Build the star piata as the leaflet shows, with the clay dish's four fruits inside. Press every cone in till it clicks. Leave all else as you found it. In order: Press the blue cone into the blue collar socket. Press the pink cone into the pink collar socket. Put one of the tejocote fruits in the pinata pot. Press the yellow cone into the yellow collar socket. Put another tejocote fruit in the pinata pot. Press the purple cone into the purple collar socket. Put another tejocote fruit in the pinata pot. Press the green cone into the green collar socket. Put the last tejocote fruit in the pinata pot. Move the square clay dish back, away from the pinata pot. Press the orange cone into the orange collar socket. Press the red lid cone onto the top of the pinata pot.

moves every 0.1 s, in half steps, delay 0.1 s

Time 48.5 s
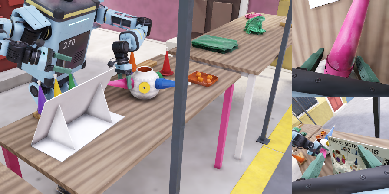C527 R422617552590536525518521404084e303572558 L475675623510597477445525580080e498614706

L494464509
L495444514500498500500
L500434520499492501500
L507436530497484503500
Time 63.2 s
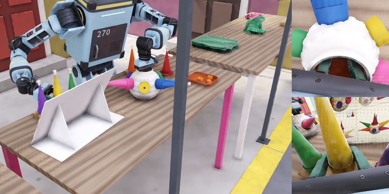C527 R393677598594523475474501403056e316633677 L501669639500600500421500438038e538612706

R525434503513506506500 L502410501
R534436502515506507500 L510404502499500502500
R544438500516506507500 L524414509498498505500
R550440496521506507500 L540432518494496508540
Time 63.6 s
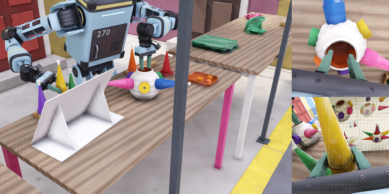C527 R400663598591531473469510405056e310618672 L503650640499600499422498438038e541603708

R554444492524504509500 L562454528490496513540
R557450491526500510500 L578470536487496518540
R562456493527494512500 L589480541486494520530
R566462495528492515500 L590484543485494519500
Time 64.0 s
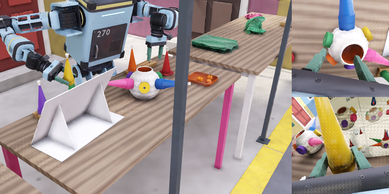C527 R413652597588542481468525409056e311599655 L519642647487599489425483436083e554603724

R567468498528492515500 L589484545485494519500
R567472502527494517500 L591484546484492521500
R567476507525496518500e541466429 L590482548484492521500
R568478511524496520500 L588484547483492519500
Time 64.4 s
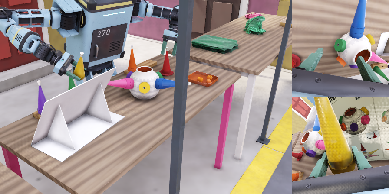C527 R426646597584554493468538413056e318588640 L536639656475594478431466436085e561606739

R565480517521498521500 L579484543484492517500
R564484523519500522500 L565488536487494514500
R569482527516504523500 L546492525491496509500
R573482529515508525500 L528494515495498506500
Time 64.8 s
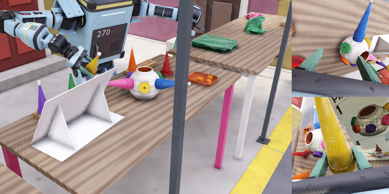C527 R442642602573569504462545419056e330591623 L552635665466587465440451437085e565608758

R573486527513512526500 L513498506
R576488522510516527500
R575492514507520527500e613570431
R571500508505524527500
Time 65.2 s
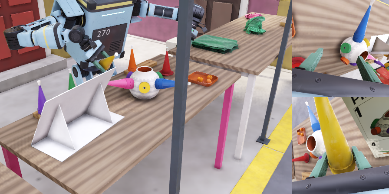C527 R458640607558581503445542428056e350608609 L554635666464586464440450437085e565608759

R565508501503526528500
R561520497503526528500
R558528494503526528500
R552536491503526528500
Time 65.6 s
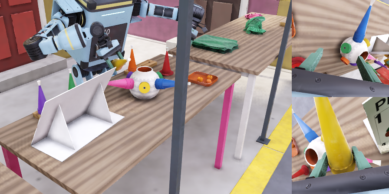C527 R472643607540591496424531442056e376615601 L554635666465587465440450437085e565608759

R547540489504524526500
R545544488505524527500
R543544487503524528500
R542544486503526528500
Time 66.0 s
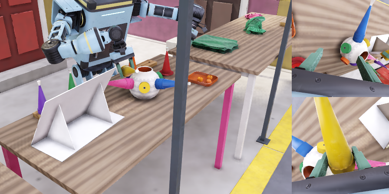C527 R482653604520598493410515458056e397618600 L554635666465587465440450437085e565608759

R538542484502526525500
R537542482502528525500
R537538482501528522500
R536538484501528522500
